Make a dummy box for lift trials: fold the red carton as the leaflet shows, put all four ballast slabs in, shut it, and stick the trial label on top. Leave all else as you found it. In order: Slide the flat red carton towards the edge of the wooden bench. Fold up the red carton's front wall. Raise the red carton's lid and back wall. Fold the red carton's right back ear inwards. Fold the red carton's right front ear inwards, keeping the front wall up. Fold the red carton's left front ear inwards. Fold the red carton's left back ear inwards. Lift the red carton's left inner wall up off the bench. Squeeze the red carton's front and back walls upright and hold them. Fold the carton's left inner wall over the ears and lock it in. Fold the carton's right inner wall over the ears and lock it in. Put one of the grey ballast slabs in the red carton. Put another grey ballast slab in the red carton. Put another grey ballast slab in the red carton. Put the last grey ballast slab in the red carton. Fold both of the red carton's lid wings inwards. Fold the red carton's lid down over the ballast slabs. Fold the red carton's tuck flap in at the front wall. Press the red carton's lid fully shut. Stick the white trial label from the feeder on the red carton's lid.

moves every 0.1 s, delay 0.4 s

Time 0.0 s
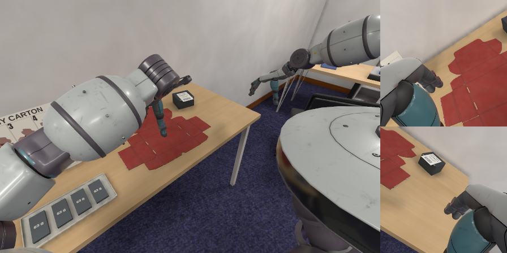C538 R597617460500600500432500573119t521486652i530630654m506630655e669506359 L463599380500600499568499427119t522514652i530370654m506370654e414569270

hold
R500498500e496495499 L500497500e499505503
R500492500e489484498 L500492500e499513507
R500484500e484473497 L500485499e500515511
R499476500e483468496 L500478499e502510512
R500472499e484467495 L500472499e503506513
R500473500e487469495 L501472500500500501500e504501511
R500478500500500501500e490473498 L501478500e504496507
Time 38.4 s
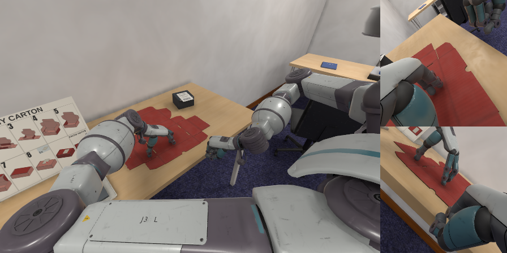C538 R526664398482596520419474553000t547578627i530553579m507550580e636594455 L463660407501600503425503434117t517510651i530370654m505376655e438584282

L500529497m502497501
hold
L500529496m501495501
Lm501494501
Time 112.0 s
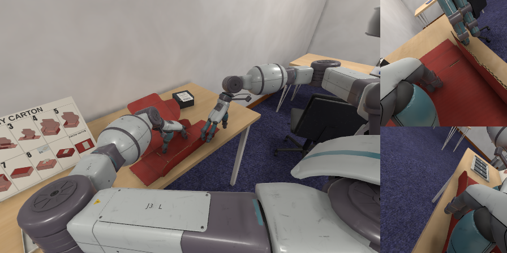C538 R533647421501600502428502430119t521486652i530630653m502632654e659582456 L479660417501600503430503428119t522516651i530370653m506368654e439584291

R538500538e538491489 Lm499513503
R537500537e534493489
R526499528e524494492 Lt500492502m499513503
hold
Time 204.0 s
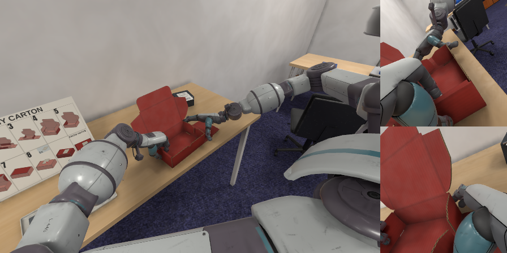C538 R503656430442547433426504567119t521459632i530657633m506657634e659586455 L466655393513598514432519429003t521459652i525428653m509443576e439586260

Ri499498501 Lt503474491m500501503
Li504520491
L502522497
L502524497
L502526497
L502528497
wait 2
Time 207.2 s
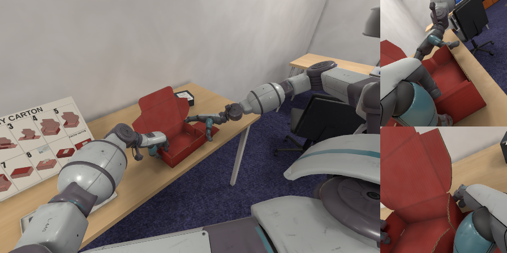C538 R504656429442547434426504567119t521459632i530657634m506657634e659585456 L466655393513598514432519429001t521457652i525430653m509443577e439585259

hold
L500510499
L500509499
Ri500497502 L500507499
L500505499
hold
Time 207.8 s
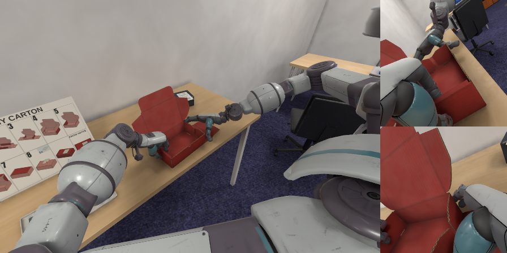C538 R504655429442547434426504567119t521459632i530656634m506657634e659585456 L466655393513598514432519429000t521457652i525430653m509443576e439585260

R499501500499500500500i500499500 Lt503473489i503518492
hold
Ri499500500
Ri499500500
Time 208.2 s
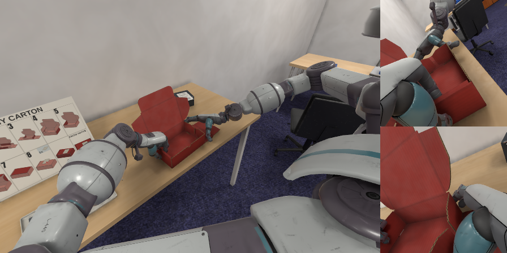C538 R503656429442547433426504567119t521459632i530655635m506657634e659585456 L465655392513598514432519429000t521457652i525434652m509443577e439585259

Ri499501500 L501505500
hold
Ri500501499 L501507500
Ri500501499 L501510500
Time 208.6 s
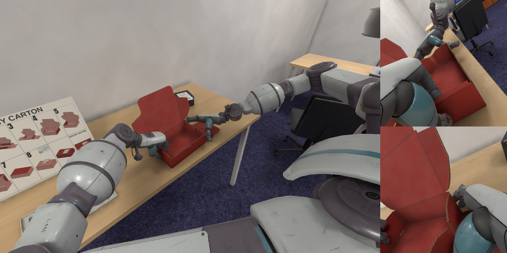C538 R503656429442547433426504567119t521459632i530655634m506657634e659586456 L465655392513598514432519429000t521457652i525433652m509443577e439585259

L501512500
L501514500
L501517500
L501519499
L501521499
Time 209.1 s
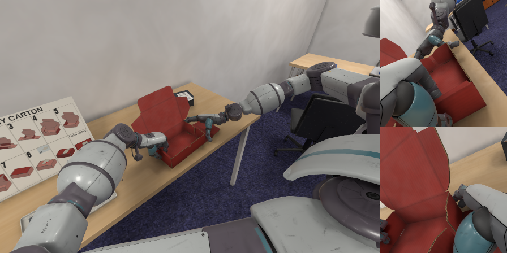C538 R503656428442547433426504567119t521459632i530656634m506657634e659586455 L465655392513598514432519429000t521457652i525433652m509443577e439585259

L501523500
hold
hold
hold
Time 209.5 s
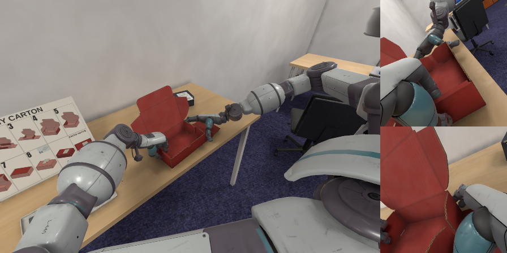C538 R504655428442547433426504567119t521459632i530657633m506657634e659586455 L465655392512598514432519429000t521456652i525433652m509443576e439586259

L501524500t503477492i503516493
L501526500t503480493i503513494
L501528500t502482494i502512495
L501529500t502483495i502511496
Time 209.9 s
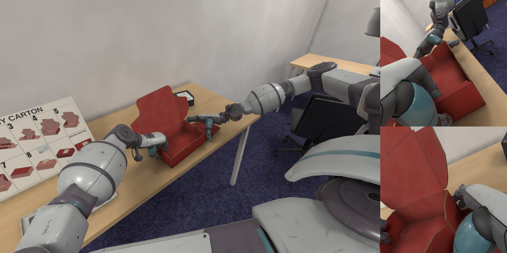C538 R504655428442547433426504567119t521459632i530657633m506657634e659586455 L465655392512598514432519429000t521456652i525433652m509443576e439586259

Ri501499501 Lt502484495i501510496
Lt502485496i501509497
hold
Ri500499501 Lt502485496
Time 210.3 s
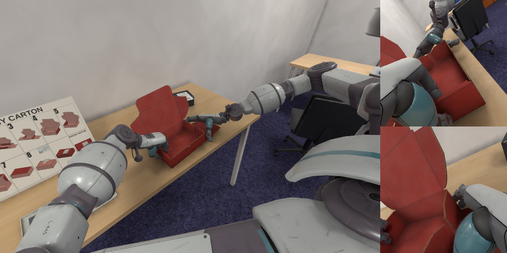C538 R504655428442547433426504567119t521459632i530657633m506657634e659586455 L465655392512598515432519429000t521456652i525433652m509443576e439586259

L501527500t501489497i501506498m500501502
Ri499499501 L501522500497501499500t500496499i500502499m500500501
L501516499496502500500t500500499i500499500e499499507
Ri499499500 L501510500496502500500t500501500
L501504499496502501500i500499500
Ri500501499 L501498500495501502500t500501500i500499500
L501492500495501503500t500503500i499496500m500500503
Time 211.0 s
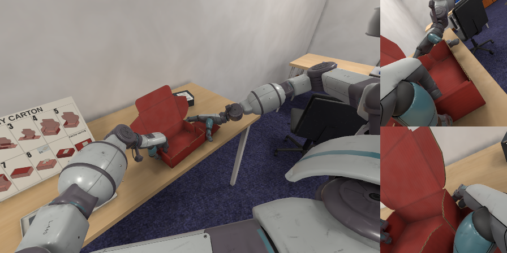C538 R504655428442547433426504567119t521459632i531657634m506657634e659586455 L465656392511598514431518429000t521458652i525433653m509443575e439586260

L502483501495501503500t500507501i498490501m500503505
R501500501 L503475502495500504500i498489502m500504508
R506499507 L506466506495500504500i499491502m500502511e497482511
R513498515 L512463512496499504500t500503500i499495501e496480516
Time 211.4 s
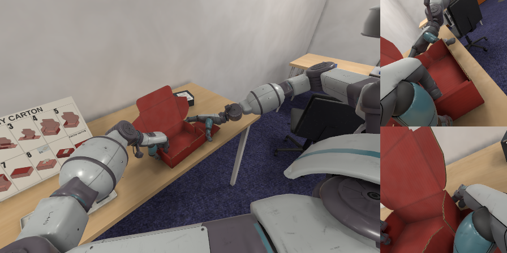C538 R503656429442547433426504567119t521459632i530656634m506657634e659586455 L465655392508599508429512430002t521459652i525430653m509443576e439583262

R523495525 L523475525498498502500m500500505e497487527
R530493531501498499500 L532496534499497501500m499500503e498498534
R532488535503495499500 L526518529m499500503
R531489532506492499500 L515537516
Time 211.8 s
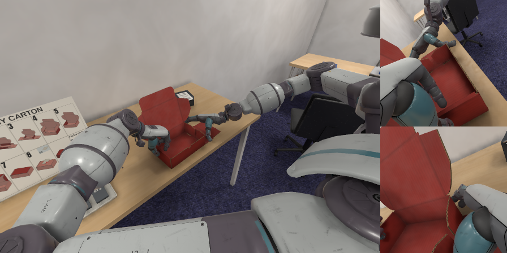C538 R504655429442547433426504567119t521459632i530657633m506657634e660586455 L466646392503600502429503430012t521465653i523419655m509447584e438578265

R522489526509490499500e517503494 L504546505m500499503
R513491518512487498500e503496500 L501545501
R507494513513486498500e494494503 L499535499
R506497511514486497500 L500525500
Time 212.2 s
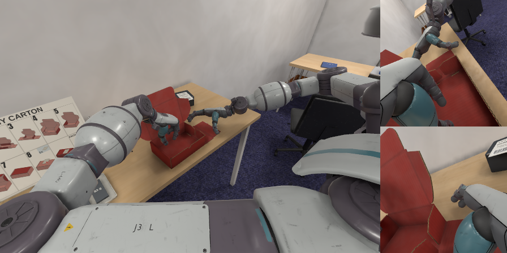C538 R515652441445549432424504565119t521459632i530657633m506657634e673591451 L476642404500600500431500428015t521467653i523417655m508446590e437576277

R505497511514486498500 L500518501
R504498510514486497500 L500523499i500499500
R502500510513486497500 L499524499i500498500
R500499510513486497500 L499524499499500499500t500500501i500499500
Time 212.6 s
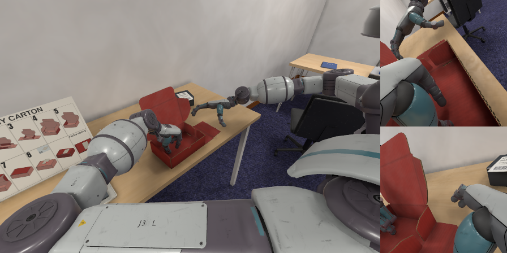C538 R522649449457560432414497551119t521459632i530657633m506657634e677590450 L477659404501600500431500428015t521467653i523417655m508446593e438584280

R500500510514486497500 Lt500495500i500503500m500500499
R501499510514486497500 Lt501490498i501509498m500501496
R501499509514486497500 Lt501483496i502515496
R500499509514486497500e488488505 Lm500500496
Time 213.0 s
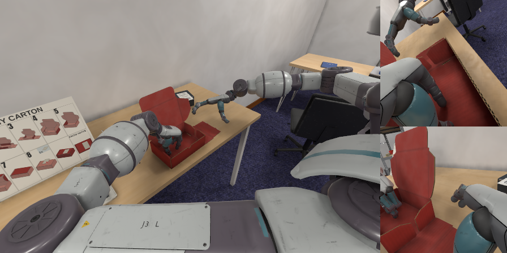C538 R526648453472574439406491532119t521459632i530657633m506657634e673588452 L478659405500600500431500428016t521469653i523419654m508446593e439584280

R500499509514486497500 Lm500500496
R501500510514486497500 Lt500502502i498486504m500500503
R502500510513486497500 Lt499505503
R503500509513486497500 Lm500501504
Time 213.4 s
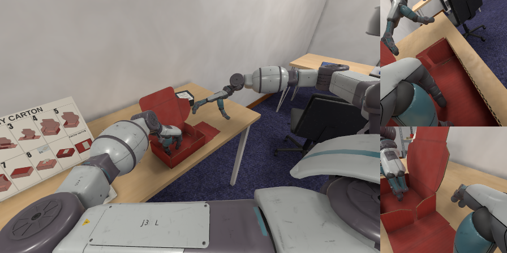C538 R528648456484584449401490514119t521459632i530657633m506657634e668586453 L478659405500600499431500428016t521469653i523419654m509446591e438584281

R502500509514486497500 Lt499504502i498486503m500499502
R501500508514486497500 L500523499t499503502i497486503
R501500508514486497500e492488503 Li497485503m500499501
R502501508514486497500e492487503 Li497485503
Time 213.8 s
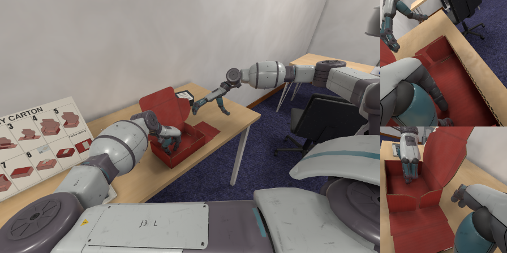C538 R529647460498594467401494490119t521459632i530657633m506657634e664582455 L477660405499600498431498427008t522465652i525427652m509446591e438584281

R502501509514486497500 Li497484503
R502501508513486497500
R503502508513487497500 Li497483502
R503502508513488497500 Li497482502
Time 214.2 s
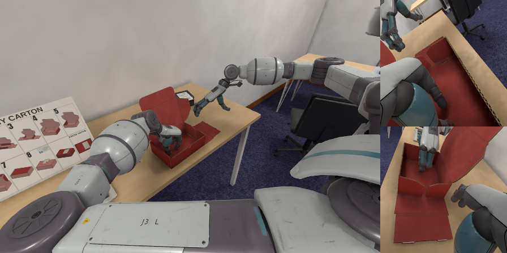C538 R532647463505599484404500472119t521459632i530657633m506657634e661578456 L478659405499600498431498428012t522467653i524423653m509446592e438584281

R501502507509492498500 Lt499504501
Li497483502
hold
R497503502499500500500 Lt499505501i497483502
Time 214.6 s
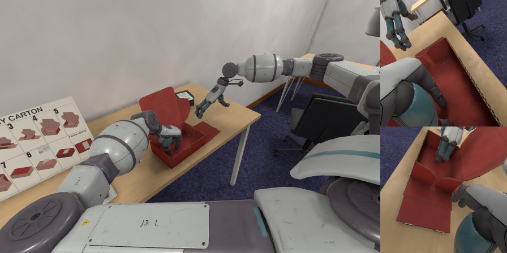C538 R534646467510599508413512453119t521459632i530657633m506657634e658575457 L477659405499600499431499428012t522466654i523421654m509446593e438584281

hold
hold
hold
Lt499505501i497483503
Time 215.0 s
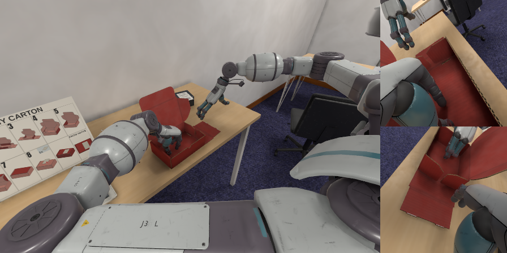C538 R535646469510598517417518448119t521459632i530657633m506657634e658573457 L477659405500600499431499428014t521466653i523418654m509445593e438584281

hold
R496505504 Li497482502
Lt499505501
R496505504 Lt499505500i497480501
hold
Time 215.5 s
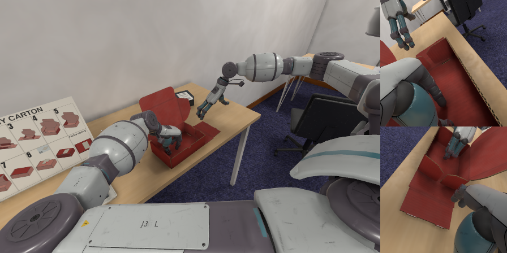C538 R535646468510598516417517448119t521459632i530657633m506657634e658574457 L477659405500600499431499428014t521467653i523418654m509445593e438584280

Lt499506501
Li497480502
Rt503501501
Rt532522511i502505498m500504501 Li497480502
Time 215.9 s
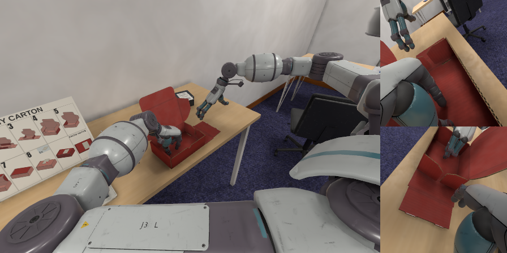C538 R534647469510598516416517448119t521459632i530657633m506657634e657574457 L477659405500600500431500428015t521467653i523418655m509445593e438584280

Rt568559509i504509495m500515500
Rt580599489i506517489m500525496
Rt549622461i506513491m500526491 Li497479502
Rt491616449i504507494m500516493
Rt468577462i502504496 Lt499507502
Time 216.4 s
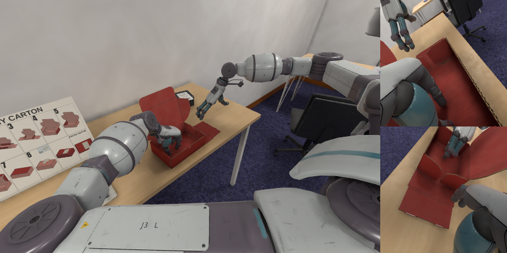C538 R534646469510598516416517448119t529462635i530658633m506658635e657574457 L477659405501600500431500428015t521467653i523418655m509445593e438584280

Rt475532484i500499501
Rt495499505i499466522m500478518 Li497479502
Rt497481521i495403517m501416528
Rt484469529i493382471m501370489
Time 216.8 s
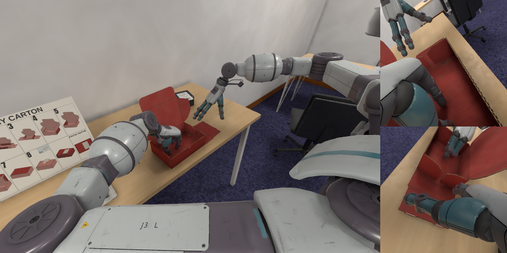C538 R534646469510598516416517448088t611572617i536674623m506686628e657574457 L477659405501600500431500428015t521467653i523418655m509445593e438584280

Rt466463527i494416437m501388436
Rt471474516i497468446m501443428 Lt498507501
Rt482486506
Rt493494501i500500493 Lt498508501
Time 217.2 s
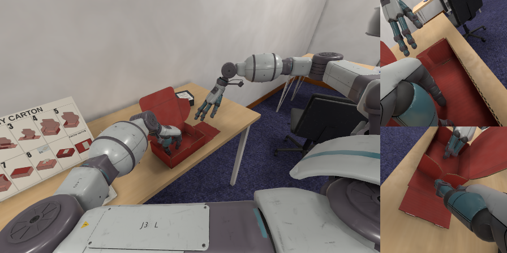C538 R534646469510598516416517448011t583617600i536636645m506661647e657574457 L477659405500600500431500428015t522467653i523416655m509445593e438584280

Rt498497502i500501495m500500496 Li497481501
R499512501t499498501i500500497
R501533498500502499500t499499500i500500498e501509499
R502549497500503499500t499500499e501515498
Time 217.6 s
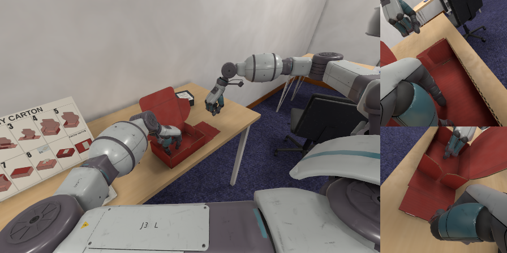C538 R534646469510598516417517448000t549583626i530551585m508550584e657574457 L477659405501600500431501428016t521467653i523416655m509445593e438584280

R502548498t498501499e501516498
R500535499e501513498 Li497482501
R498521498500501501500e500507499
R494510498
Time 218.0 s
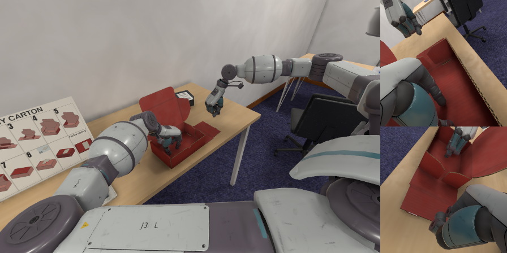C538 R535651468511598516416518449000t549579627i530552581m508550580e657576457 L477659405501600500431501428016t521467653i522415655m509445593e438584280

R493506496t498501500 Li497483501
R491506495t497501500 Li498484501
R490506494
R490506493t497503499 Li498485501
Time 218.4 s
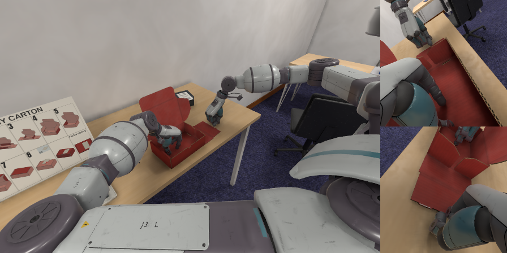C538 R535665467511598516415517450000t549579626i530552581m508550580e657581457 L477659405501600500431500428017t521467653i522415655m509445593e438584280

R491505495
R492503497 Li498486502
R492502498 Lt499505501i498487502
R493500498t500509494
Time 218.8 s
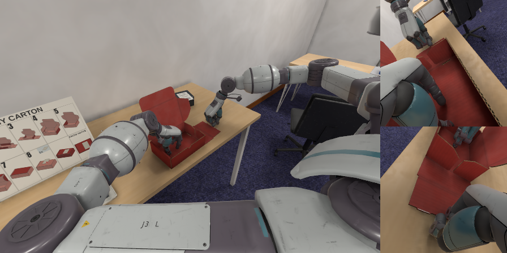C538 R534665465510598516415516450000t547576628i530552580m508550580e656581457 L478659405500600500431500428018t521468653i522414655m509445593e439584280

R493498498500501499500t500513491
R493496498t501514489 Li498488501
R493494498t501515488 Lt498504500
R493495498t502514489
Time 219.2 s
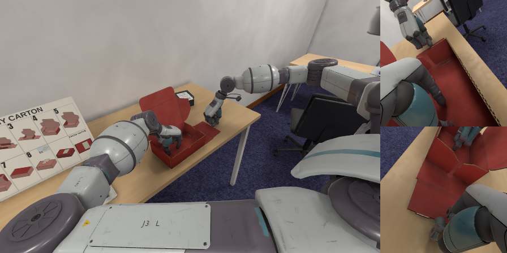C538 R533664463510598515415516450000t545572632i530552580m508550580e655581457 L478659405500600500431500427018t521469653i522415655m509445593e438584280

R493497498t502515488 Lt499503501
Rt502515487 Li499489502
Rt501516486 Lt499502501
Rt501517484 Lt499502501
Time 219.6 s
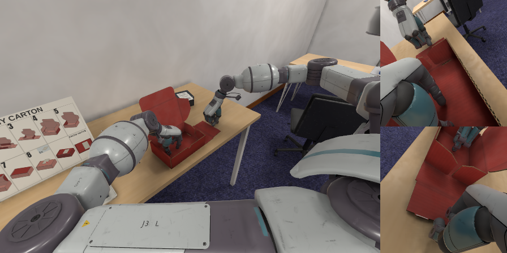C538 R532662463511598516415517450000t545571634i530552580m508550580e655580457 L478659405500600500431500428018t521469653i522415655m509445593e438584280

R493501497t501518483
R492498496t501519482 Li498490501
R491494494t501520481 Lt498501500
R490492493t500520480 Lt498500500i498491501
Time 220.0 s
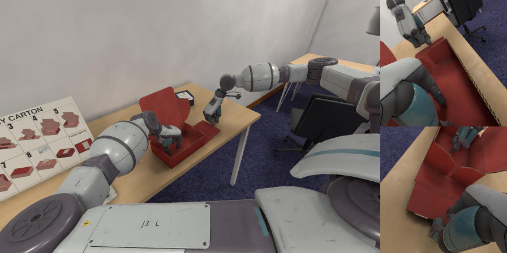C538 R532661463511598516415517450000t546571634i530552580m508550580e655580457 L478659405500600500431500428018t521469653i523415655m509445593e438584280

R488493492t500521479e493492502
R487494490t500521478e493493502 Lt499499501
R485494488t500522477 Lt499498501
R484495487t499522477
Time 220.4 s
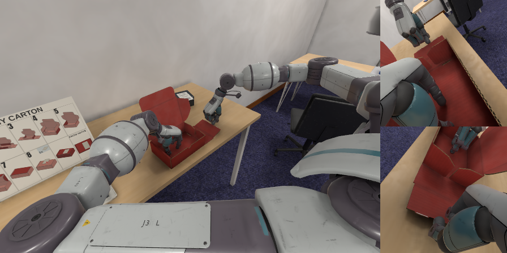C538 R532659463510598516415517450000t547572632i530552580m508550580e655579457 L478659405500600500431500428019t521470653i523415655m509445593e438584280

R484499487t499521479 Lt499498500i499492501
Rt497518482 Lt499498500
hold
Rt496516486i500499500 Lt499500500i499495501
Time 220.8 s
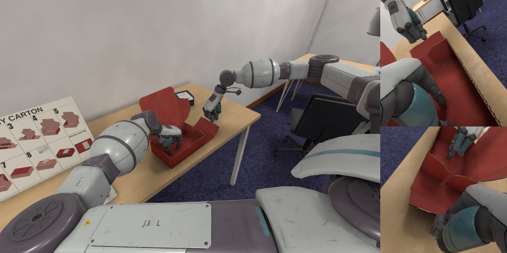C538 R531654462510598515416516449000t547575627i530552579m508550580e655577458 L478659405500600500431500427018t521469654i523415655m509445593e438584280

Rt496515487i499499499 Li499497501
Rt496515488i499499499 Li499497501
Rt496514489i499499498 Li499497501
Rt495514491i499499498 Li499497501
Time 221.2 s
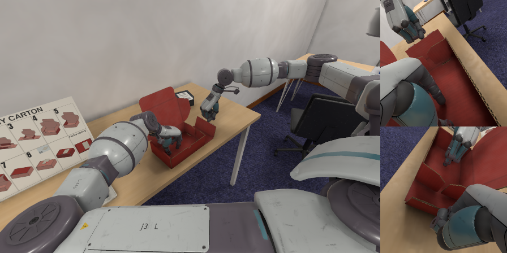C538 R527651458509599513415515449000t549583619i530554579m508550580e652576458 L477659404500600500431500427017t521466653i522413655m509445593e438584280

R501512505t495513492i499499497 Lt500499500
R505512509t495513494i499499497 Lt500498500i500498501
R508515513t495512495i499500497
R509516514501500500500t495511497i499500496
R510518515500501502500t496505501 Li500498500
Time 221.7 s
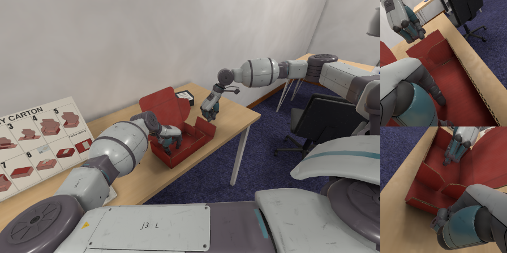C538 R527651458509599513415514450000t549583619i530555579m508550580e653576458 L478659405500600500431501427018t521468653i522414655m509446593e438585280

R510519515499501504500t496505500 Lt500497499
R507520512498501505500t496505498i499499497e515509496 Li500499500
R505524509496501507500t499499501e513512496 Lt500497499
R500524505495500509500t501497502 Lt500496500
